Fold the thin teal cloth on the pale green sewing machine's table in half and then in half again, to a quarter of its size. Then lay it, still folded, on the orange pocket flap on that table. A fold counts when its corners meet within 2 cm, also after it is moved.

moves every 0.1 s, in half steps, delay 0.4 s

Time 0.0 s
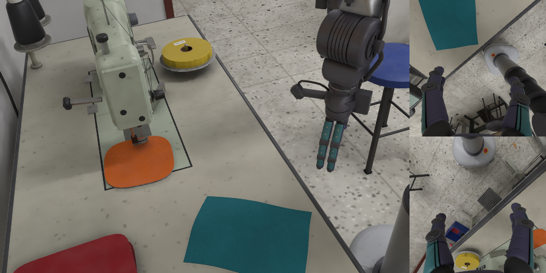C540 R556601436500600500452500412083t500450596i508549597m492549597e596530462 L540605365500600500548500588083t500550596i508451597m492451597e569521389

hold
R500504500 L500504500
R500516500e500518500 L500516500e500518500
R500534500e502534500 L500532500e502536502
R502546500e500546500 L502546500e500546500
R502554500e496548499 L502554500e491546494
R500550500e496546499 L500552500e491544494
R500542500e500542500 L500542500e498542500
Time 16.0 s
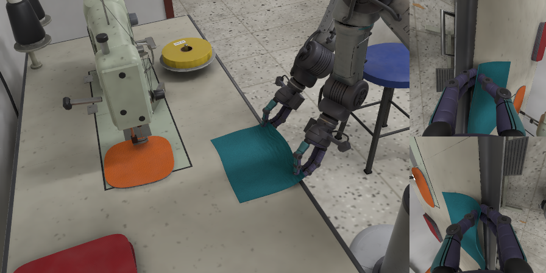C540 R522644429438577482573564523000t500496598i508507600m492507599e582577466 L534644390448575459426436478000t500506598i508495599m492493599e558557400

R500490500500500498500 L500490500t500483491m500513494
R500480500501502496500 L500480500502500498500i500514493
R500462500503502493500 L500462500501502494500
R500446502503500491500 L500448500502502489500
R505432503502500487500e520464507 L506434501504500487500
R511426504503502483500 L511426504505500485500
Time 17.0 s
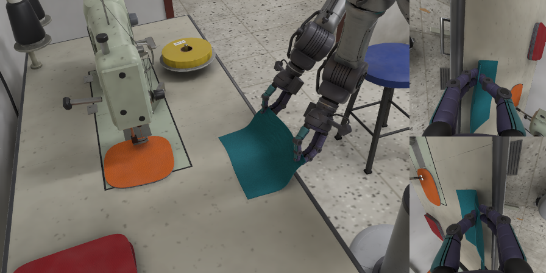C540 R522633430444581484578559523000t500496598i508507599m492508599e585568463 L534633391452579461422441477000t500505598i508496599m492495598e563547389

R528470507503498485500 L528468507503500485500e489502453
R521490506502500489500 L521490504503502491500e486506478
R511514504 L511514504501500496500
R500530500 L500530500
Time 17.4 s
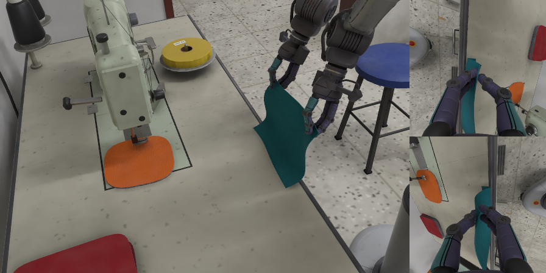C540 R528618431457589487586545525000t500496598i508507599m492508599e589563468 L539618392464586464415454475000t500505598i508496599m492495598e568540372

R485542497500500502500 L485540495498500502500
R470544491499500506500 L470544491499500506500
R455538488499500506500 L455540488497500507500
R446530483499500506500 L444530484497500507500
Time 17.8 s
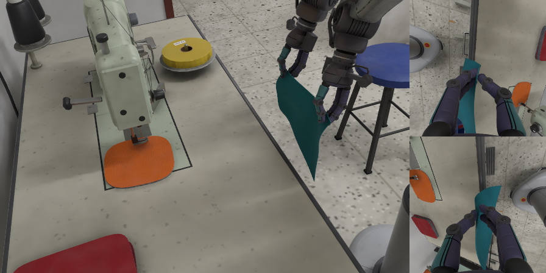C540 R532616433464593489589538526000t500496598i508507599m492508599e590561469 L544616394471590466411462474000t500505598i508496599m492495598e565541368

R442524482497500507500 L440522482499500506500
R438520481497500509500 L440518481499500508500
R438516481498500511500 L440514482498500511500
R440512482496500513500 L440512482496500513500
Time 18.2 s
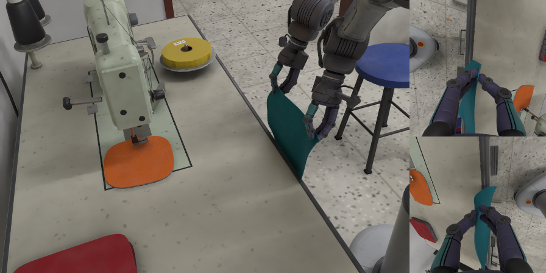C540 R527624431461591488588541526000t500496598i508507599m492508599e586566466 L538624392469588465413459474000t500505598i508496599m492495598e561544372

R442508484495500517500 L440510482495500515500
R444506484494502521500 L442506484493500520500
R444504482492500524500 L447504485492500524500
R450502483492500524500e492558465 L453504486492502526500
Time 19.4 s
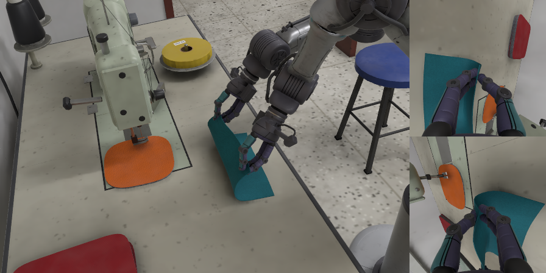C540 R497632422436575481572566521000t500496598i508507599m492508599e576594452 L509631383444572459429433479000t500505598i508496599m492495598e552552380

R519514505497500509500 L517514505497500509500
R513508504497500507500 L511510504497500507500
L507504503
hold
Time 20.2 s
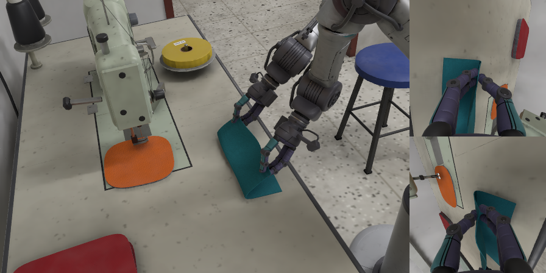C540 R506636425431570479567572519000t500496598i508507599m492508599e578589464 L517636386440567457434428481000t500505598i508496599m492495598e553555389

R511514504 L507512503
R516518507500500502500 L509518504500500502500m500512494
R518520507t500510493i500489494m500490494 L511520504t500490494i500508495m500507495
R517518505500500502500t500498497i500500497m500500497 L511518504t500502498i500497498m500497498
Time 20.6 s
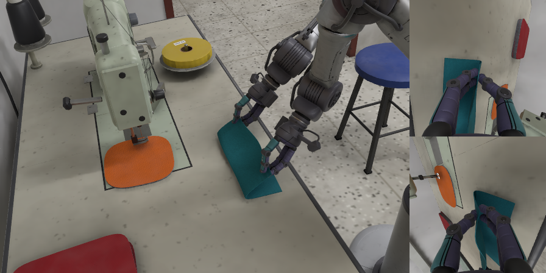C540 R506637425431570479567572519000t500496598i508507599m492508599e578589464 L517637386440567457434428481000t500505598i508496599m492495598e553555389

R513512504t500489498i500508498m500507498 L509512503t500510499i500490498m500491499
R511508504t500488498i500509498m500508498 L506508501t500511499i500490498m500490499
R511504504i500509499 L509504503m500492500
R513500504t500495500i500504500m500504500 L513498504t500504500m500496500
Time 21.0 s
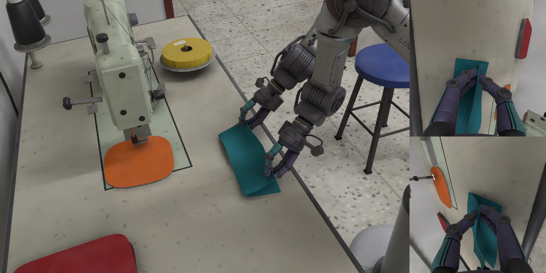C540 R509641426430569480566573519000t500495598i508506599m492508599e579590467 L519640387439567457434427481000t500505597i508495599m492494598e552558392

R520492507501500496500t500499500 L521492506501500496500i500498500m500499500
R528488507503500491500 L528488507503500491500
R534482508502500489500e512474520 L532484508504500489500
R532478510504500489500e511474518 L532480510504500489500
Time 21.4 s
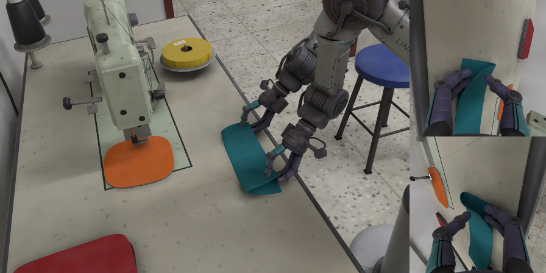C540 R512642427430568480566573520019t500484596i508514596m492514596e580591469 L521642387439567457434427481019t500516596i508486596m492485597e551559393

R526478508504500489500 L526478508502500489500
R517482503503500491500 L517482505503500491500
R508490501501500494500 L509488503
hold
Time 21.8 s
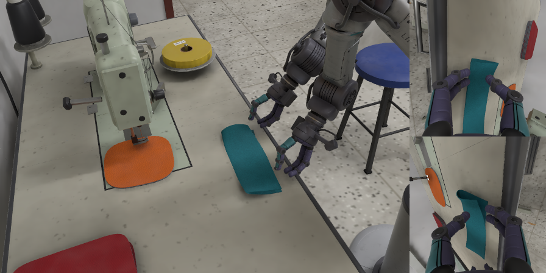C540 R518639429434573481570569521020t500484596i508515597m492515597e582587473 L527639389443571458430432479020t500516596i508485596m492485597e554556392

R500498500
hold
hold
hold
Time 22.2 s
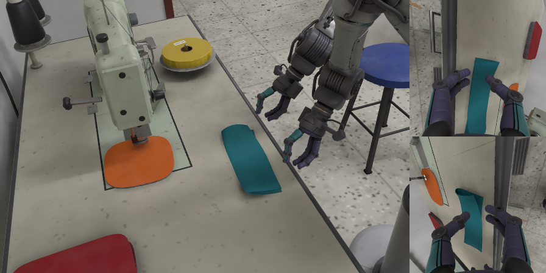C540 R521637429438577482574564522020t500484596i508515597m492515597e583582474 L530636390447574459427436478020t500516596i508485596m492485597e557552390

R504494511500504498500t500496500i500504500m500504500 L494498503508492499500t500503500i500497500m500497500
R507486525501510494500t500493500i500507500m500507500 L489496506516482499500t500507500i500493500m500493500
R512476545500516490500t500491500i500510500m500509500 L477492510528470497500t500510500i500490500m500490500
R519468562501522486500m500507500 L468490516540456497500t500511500i500488500m500488500
R523458579503528481500e533470535 L461490521550442495500t500512500i500488500m500488500e470506436
R524454587502532477500e535472536 L456490524553432492500t500512500i500488500m500488500
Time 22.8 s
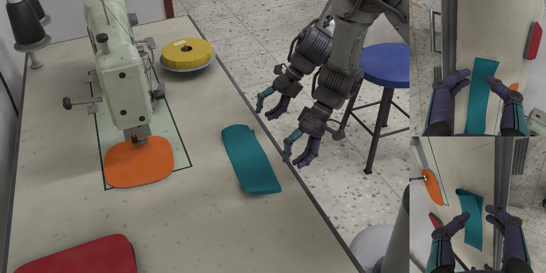C540 R521636430439577483574564521021t500483596i508516597m492516597e583582474 L530636390448575460427436475021t500516596i508484596m492484597e556552389

R523456583500532480500e534476530 L452494525552426486500t500512500i500488500m500488500
R521462571501526484500e529480523 L452500525548422483500i500491500m500491500
R516472552502518487500e519488515 L454504525543422480500
R510482533501512492500 L455506522537426479500
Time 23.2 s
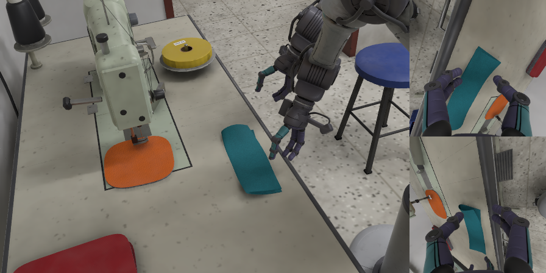C540 R525630443445583493583556509038t500475596i508525597m492524597e589576480 L524635394461586468439450438045t500528596i508472597m492472597e552551379

R505490515501508496500 L463508519529438482500
L472512515520452486500
L481512509512468490500
R500500500 L491514504507484495500
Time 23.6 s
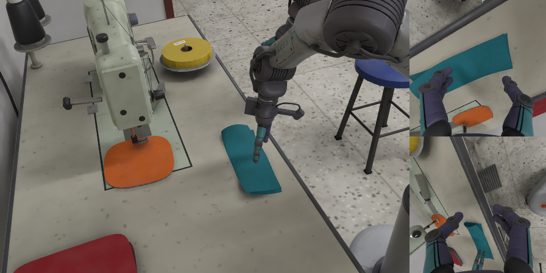C540 R529622458456590503589545493039t500475596i508525597m492525597e595571485 L514635400485598486482484403068t500540597i508461597m492461597e544558369

L496514503
L500514500
L502516500
L502520500
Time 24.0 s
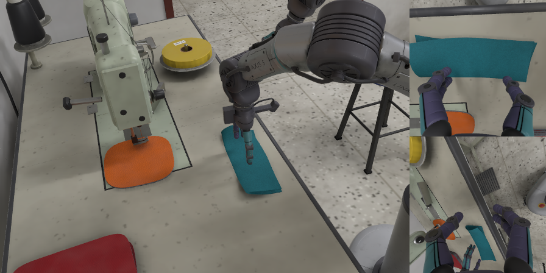C540 R530621460457590505590543490039t500475596i508525597m492525597e595571485 L508637403499600500518500402069t500540596i508460597m492460597e540565367

L500522500
L500522500
L500520500
L500516500500504500500
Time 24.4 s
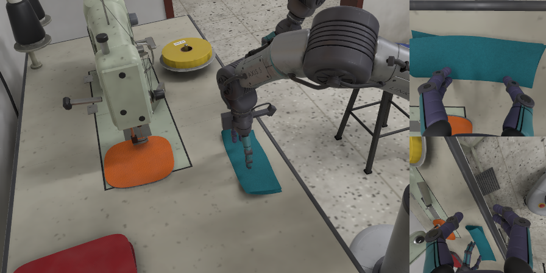C540 R530621461457590505590543490039t500475596i508525597m492525597e595571486 L507640403500600501521501402069t500540596i508460597m492460597e539567368

L498510500500514500500
L496506503500524500500
L492506503500536500500
L492506503500544498500i500499500
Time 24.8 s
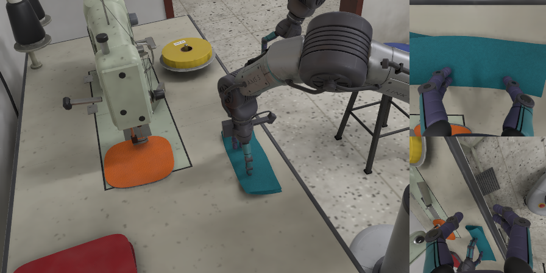C540 R530621460457590505590543490039t500475596i508525597m492525597e595571486 L507645403500600501520501402069t500540596i508460597m492460597e538570369

L491506504500550500500t500499500
L492506503500552500500
L493506505500554500500
L493506505502554500500
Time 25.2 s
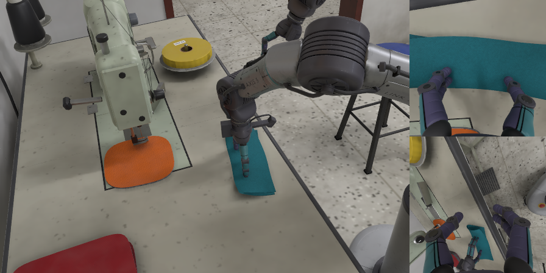C540 R530621460457590505590543490039t500475596i508525597m492525597e595571486 L506646404500600501504501400070t500542596i508460597m492460597e537571369

L492506503502552500500
L494506503500552500500
L494506503500554498500e495518495
L494506503500554498500i500500501
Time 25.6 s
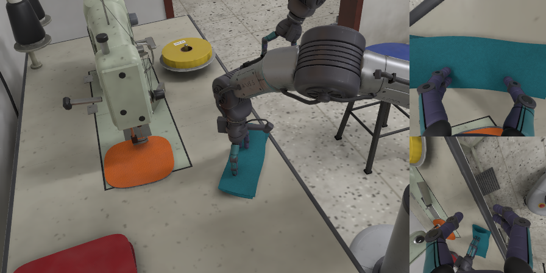C540 R530621460457590505590543490039t500475596i508525597m492525597e595571486 L505646405500600501468501405070t500541596i508460596m492460597e536574369

L494506503500554500500
L496506503500552500500
L498506502500552500500t500500501
L502506502500550500500
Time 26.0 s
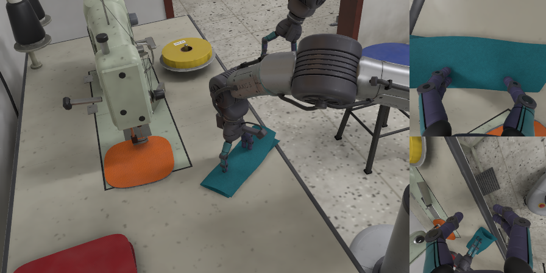C540 R530621461457590505590543490039t500475596i508525597m492525597e595571486 L504646406501600501435501424070t500541596i508460596m492460597e535576368

L511506504500542500500
L518506507500532498500
L523504506500522498500
L523504506500512500500
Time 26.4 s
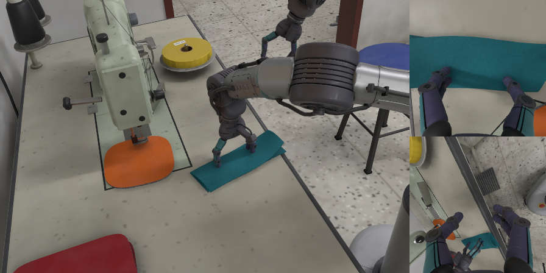C540 R530621460457590505590543490039t500475596i508525597m492525597e595571486 L503646407501600500412501453070t500540596i508459597m492460597e534578368

L517498505
L511492502t500498501i500500499m500501500
L509482503500500502500t500495500i500504500m500505500
L509472503499498506500t500492500i500508500m500508500e506482491
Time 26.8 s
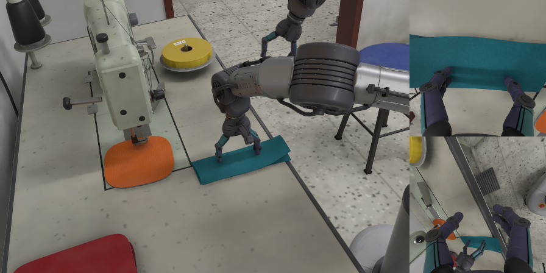C540 R530621460457590505590543490039t500475596i508525597m492525597e595571486 L506645408501600500403501475071t500542596i508461597m492460597e535577368

L515466503496496513500t500489499i500510500m500510500
R500500500 L519464503495496517500i500511500m500511500
L514476501498496513500t500494500i500505500m500504500
Lt500495500i500504500m500505500
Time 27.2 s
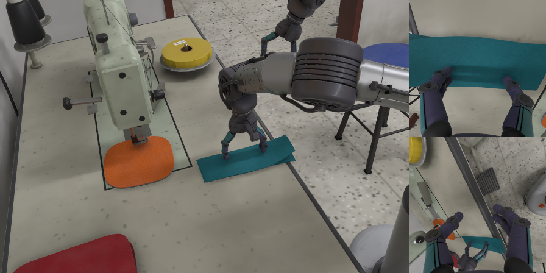C540 R530621460457590505590543490039t500475596i508525597m492525597e595571486 L508644408500600500403500477067t500540597i508462597m492461597e535575367

Lt500502501i500501500m500501500
Lt500501500i500506499m500506499
L500500500t500503500i500502500m500501500
Lt500498499m500502500
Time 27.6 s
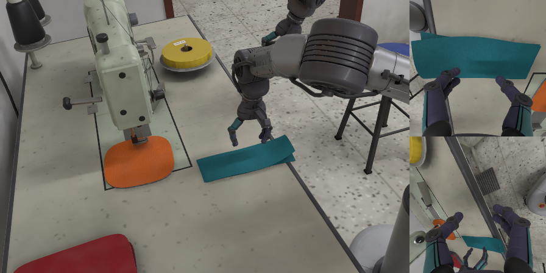C540 R530621461457590505590543490039t500475596i508525597m492525597e595571486 L511637409491600498404490474046t500530596i508473597m492472597e538569366

Lt500496499
L506496501499500504500
R500498500500498498500 L523488502493498518500i500503500m500503500
L543480504490498532500t500493499i500506499m500506499
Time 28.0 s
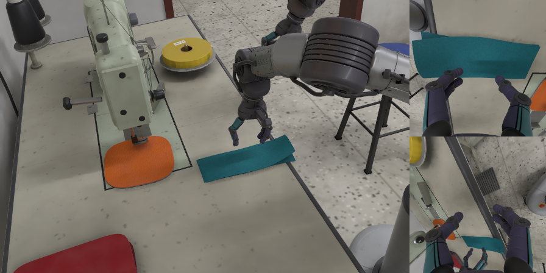C540 R530621460457590505590543490039t500475596i508525597m492525597e595571486 L511637409491600498404490474043t500530596i508476597m492475597e538569366

L559484501487498541500t500499501i500500499m500499500
L567492498487498543500i500498500m500498500e544446551
L562500497489500541500e541462560
L555506498490500536500t500501500e537476567
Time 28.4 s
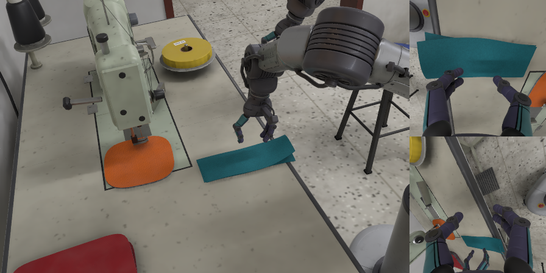C540 R530621460458591504590542491039t500475596i508525597m492525597e595571485 L514636409482598494405481473038t500526596i508477597m492477597e539566367

L543512500493500530500
L533516502494500523500
L523518504495498517500
L515516505496498511500
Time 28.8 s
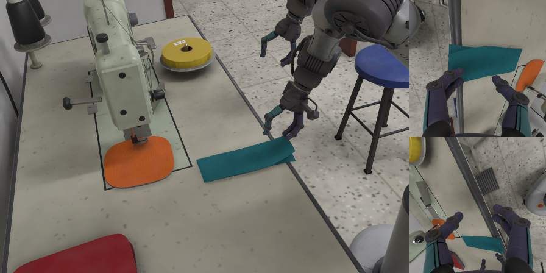C540 R530621461458591504590542491039t500475596i508525597m492525597e595571485 L527635409454588486416452476038t500525596i508476597m492476597e548555377

L511512502497500507500
L506508501499500504500
hold
L500500500500500502500
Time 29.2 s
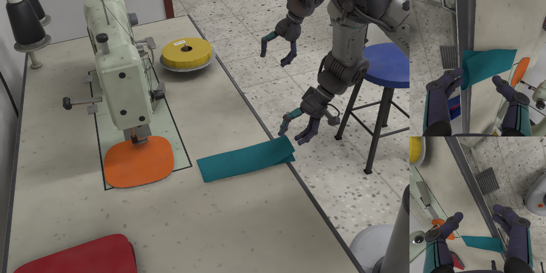C540 R530621461458591504590542491039t500475596i508525597m492525597e595571485 L533638409441578482425438479038t500525596i508476597m492476597e553555390

hold
hold
L498504502500500502500t500502500i500498500m500498500
L496510503499500504500
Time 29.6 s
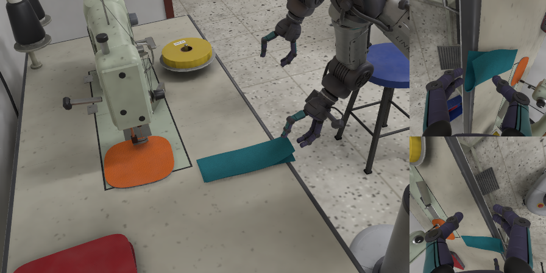C540 R530621461458591504590542491039t500475596i508525597m492525597e595571485 L534639410438577481426436479038t500525596i508476597m492476597e554557394

L492518501499498506500
L488524502499498508500
L488528500497500509500
L489530496497500507500
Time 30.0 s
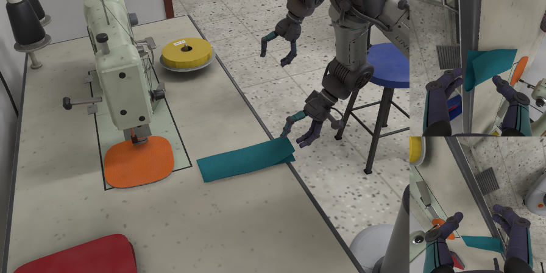C540 R530621461458591504590542491039t500475596i508525597m492525597e595571485 L534640410437576482427435479040t500526596i508475597m492475597e554557394

L493530493
L499526492500500502500
L501520494
L503514495
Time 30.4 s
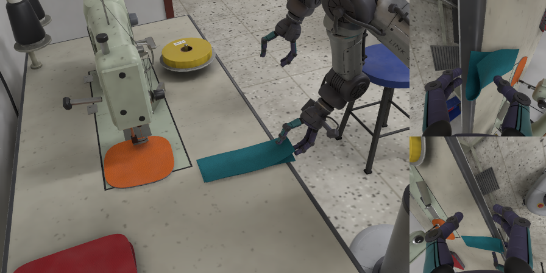C540 R530621461458591504590542491039t500475596i508525597m492525597e595571485 L531646410433571480432430480042t500527596i508474597m492474597e552563400

L504506499
L504500501t500498500i500502500m500502500
L504498499t500495500i500505500m500505500
L504496499
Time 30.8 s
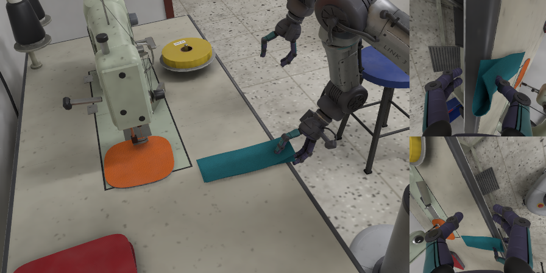C540 R530621461458591504590542491039t500475596i508525597m492525597e595571485 L531650409432571480432429480042t500527596i508474597m492474597e551567402

L500494500t500495500i500505500m500505500
L498494498t500495500i500505500m500505500
L496494499t500495500i500505500m500505500
L496492499t500495500i500505500m500505500
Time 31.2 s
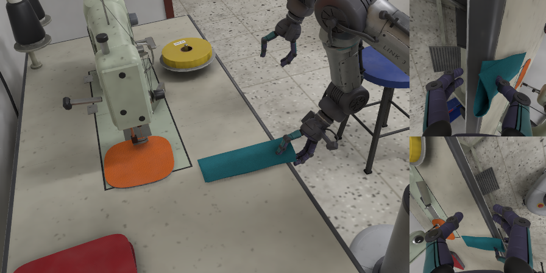C540 R530621461458591504590542491039t500475596i508525597m492525597e595571485 L531650408432571480432429480039t500527596i508477597m492477597e551567402

L496492499t500494500i500505500m500505500
L495492497t500494500i500505500m500505500
L496492499t500494500i500505500m500505500
L496490499t500494500i500506500m500505500e496494489
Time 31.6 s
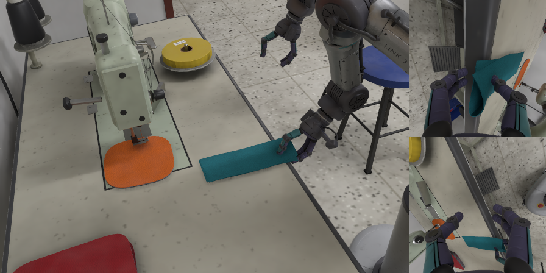C540 R530621461458591504590542491039t500475596i508525597m492525597e595571485 L531649408432571480432429480028t500521596i508482597m492482597e551566402

L498490498t500494500i500506500m500505500
L498490498t500494500i500506500m500505500
L498488500t500494500i500501499m500500499
L496488499t500494500m500500499
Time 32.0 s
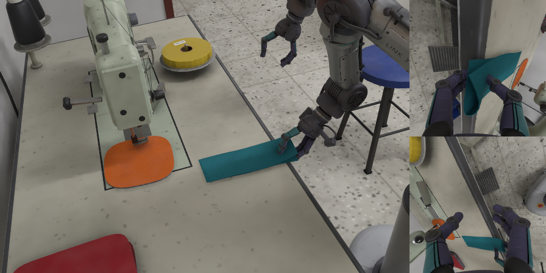C540 R530621461458591504590542491039t500475596i508525597m492525597e595571485 L530648408432571480432429480015t500514596i508488597m492488597e552565400

L498492498t500494500
L498494498t500494500
Lt500494499
L498496498t500497498i500502499
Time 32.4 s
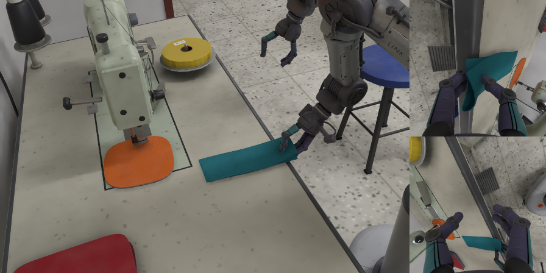C540 R530621461458591504590542491039t500475596i508525597m492525597e595571485 L529645408432571480432429480006t500507596i508490597m492490597e552563399

Lt500493496i500507498m500506498
Lt500489494i500510497m500509497
Lt500488493i500510496m500510496
Lm500509497
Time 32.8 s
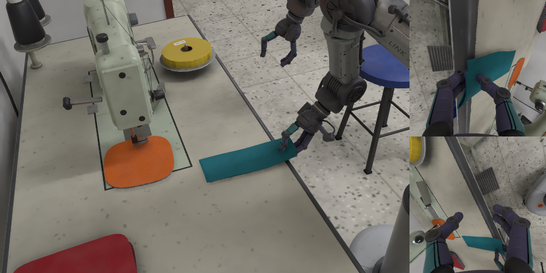C540 R530621461458591504590542491039t500475596i508525597m492525597e595571485 L529644408432571480432429480004t500503597i508488597m492488597e552562398

hold
Lm500509497
L500498500
L500490500501500496500
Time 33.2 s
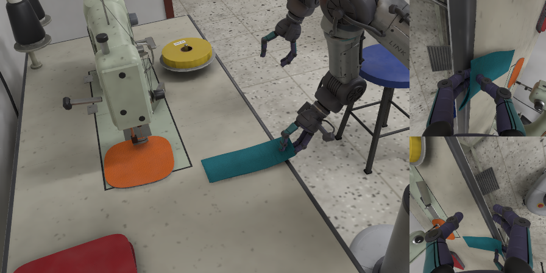C540 R530621461458591504590542491039t500475596i508525597m492525597e595571485 L529644408432571480432429480002t500503596i508490597m492489596e552562397

L500478500503500491500i500509497
L500458500504500487500
L502440500507500480500
L504424501508500476500e515446416
L506414501508500474500e516454408
L513412504508502474500e518466411
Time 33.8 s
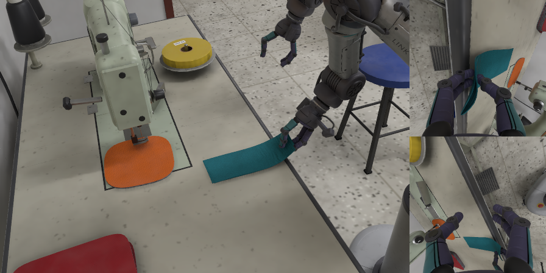C540 R530621461458591504590542491039t500475596i508525597m492525597e595571485 L529641408435574481429432479001t500503596i508490596m492490596e552559395

L521412506508502474500e519476423
L528416507506500477500e517486438
L530422507504500479500
L528432507505500481500
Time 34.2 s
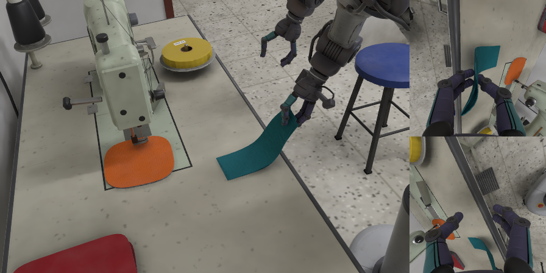C540 R530621461458591504590542491039t500475596i508525597m492525597e595571485 L530624408449585485419447475001t500503596i508490596m492490596e556549379

L526446508505500485500
L521468506502500489500
L515490503
L511516502
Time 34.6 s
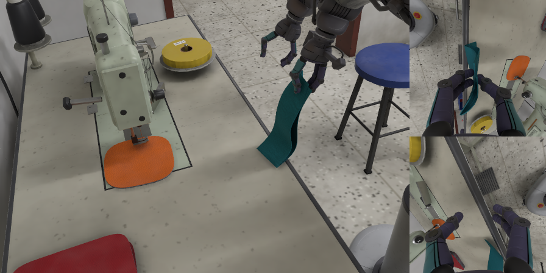C540 R530621461458591504590542491039t500475596i508525597m492525597e595571485 L536607410464593490411462474001t500502596i508490597m492490596e559545365

L507536503499500504500
L502556502497500509500
L498570500498500511500
L493574497498500513500
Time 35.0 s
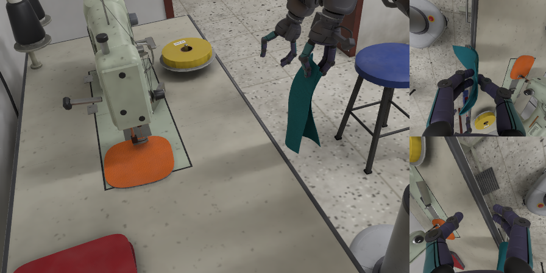C540 R530621461458591504590542491039t500475596i508525597m492525597e595571485 L540602411470595491409468473001t500502596i508490597m492490596e561544362

L487572496496500513500e487512549
L479570494496500513500e481518552
L470566491496500513500e481522552
L461556489497500515500e482524544
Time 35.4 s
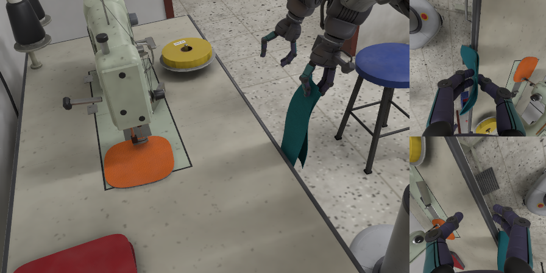C540 R530621461458591504590542491039t500475596i508525597m492525597e595571485 L540615411464593490411462474001t500502596i508490597m492490596e560544368

L453546486497500515500
L444534482496500513500
L438524481496500513500
L433514480496500513500
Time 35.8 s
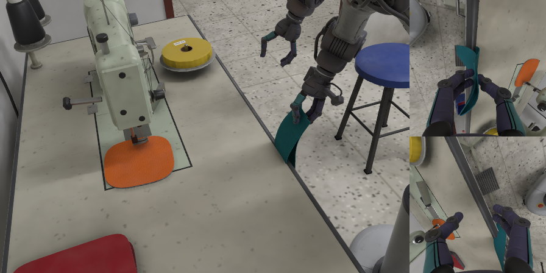C540 R530621461458591504590542491039t500475596i508525597m492525597e595571485 L535629409455588487415453475001t500503596i508490597m492490596e557547379

L433508480496500511500
L433504480497500509500
L434502482497500509500
L438498483497500509500
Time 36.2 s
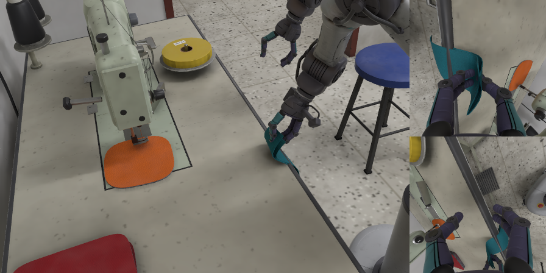C540 R530621461458591504590542491039t500475596i508525597m492525597e595571485 L522636406447583485420444476002t500504597i508491596m492490596e553553384

L444494484
L457484486
L472474491
L491464497e508486478
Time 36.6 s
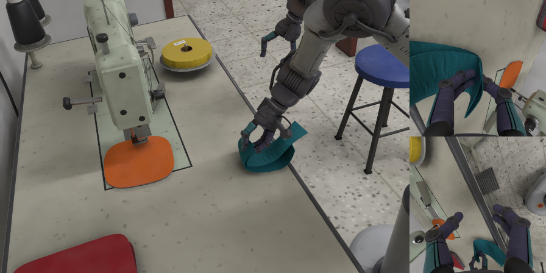C540 R530621461458591504590542491039t500475596i508525597m492525597e595571485 L508637402441579483424439478002t500504597i508492596m492491596e549556382

L511462504502500498500
L528468507
L539480511500500500500
L545494512499500504500
